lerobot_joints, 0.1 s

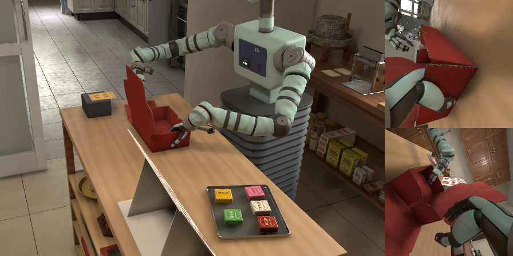R joints 42 58 -28 94 115 -55 -46, 568 -213 115, 41 24 -88, 22 91 35, 35, tips 12 16 104, 18 63 105, 4 63 105. L joints 47 37 -36 89 82 -66 -44, 575 104 18, 50 2 -87, 1 100 2, 3, tips 8 -34 103, 18 -48 103, 4 -51 103. Torso joints 247. Base. Camera 1391 1385 877, -52 -73 -46, -83 56 5
{"right_j1.pos": 41.5, "right_j2.pos": 58.1, "right_j3.pos": -27.5, "right_j4.pos": 93.8, "right_j5.pos": 114.8, "right_j6.pos": -54.9, "right_j7.pos": -46.3, "right_grip.pos": 43, "right_thumb_x.pos": 12.4, "right_thumb_y.pos": 15.8, "right_thumb_z.pos": 104.2, "right_index_x.pos": 17.8, "right_index_y.pos": 63.1, "right_index_z.pos": 105.3, "right_middle_x.pos": 3.6, "right_middle_y.pos": 63.1, "right_middle_z.pos": 105.2, "left_j1.pos": 46.7, "left_j2.pos": 36.5, "left_j3.pos": -36.4, "left_j4.pos": 88.6, "left_j5.pos": 82.5, "left_j6.pos": -65.6, "left_j7.pos": -44.4, "left_grip.pos": 4, "left_thumb_x.pos": 8.0, "left_thumb_y.pos": -33.6, "left_thumb_z.pos": 103.0, "left_index_x.pos": 18.4, "left_index_y.pos": -48.4, "left_index_z.pos": 103.1, "left_middle_x.pos": 3.9, "left_middle_y.pos": -50.5, "left_middle_z.pos": 103.2, "t1.pos": 247.1, "forward.pos": 0.0, "left.pos": 0.0, "turn_left.pos": 0.0}

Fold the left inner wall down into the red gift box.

{"right_j1.pos": 33.5, "right_j2.pos": 57.5, "right_j3.pos": -19.9, "right_j4.pos": 90.0, "right_j5.pos": 126.0, "right_j6.pos": -56.1, "right_j7.pos": -55.8, "right_grip.pos": 45, "right_thumb_x.pos": 12.4, "right_thumb_y.pos": 15.0, "right_thumb_z.pos": 104.3, "right_index_x.pos": 17.8, "right_index_y.pos": 63.6, "right_index_z.pos": 105.3, "right_middle_x.pos": 3.6, "right_middle_y.pos": 63.3, "right_middle_z.pos": 105.1, "left_j1.pos": 46.3, "left_j2.pos": 36.5, "left_j3.pos": -36.2, "left_j4.pos": 88.4, "left_j5.pos": 82.7, "left_j6.pos": -65.0, "left_j7.pos": -45.6, "left_grip.pos": 0, "left_thumb_x.pos": 17.0, "left_thumb_y.pos": -64.0, "left_thumb_z.pos": 85.8, "left_index_x.pos": 16.5, "left_index_y.pos": -34.9, "left_index_z.pos": 96.9, "left_middle_x.pos": 4.2, "left_middle_y.pos": -42.7, "left_middle_z.pos": 99.9, "t1.pos": 247.0, "forward.pos": 0.0, "left.pos": 0.0, "turn_left.pos": 0.0}
